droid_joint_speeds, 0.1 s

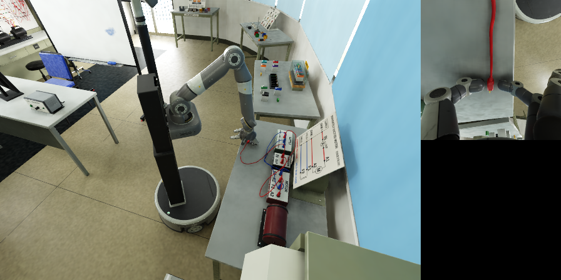R joints 4 46 -15 125 -85 -33 -41, 505 -56 5, 20 26 -94, -67 74 7, 24, tips 0 -24 156, 30 124 158, 0 23 160, -30 124 157. Torso joints 814. Base. Camera -4 -1008 1062, 16 70 -70, 97 -25 -3

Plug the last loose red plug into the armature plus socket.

[0.00, 0.00, 0.00, 0.00, 0.00, 0.00, 0.00, 0.83, 0.000, 0.004, 0.010, 0.000, 0.000, 0.000, 0.000, 0.000, 0.000, 0.000, 0.000, 0.000, 0.000, 0.000, 0.000, 0.00]
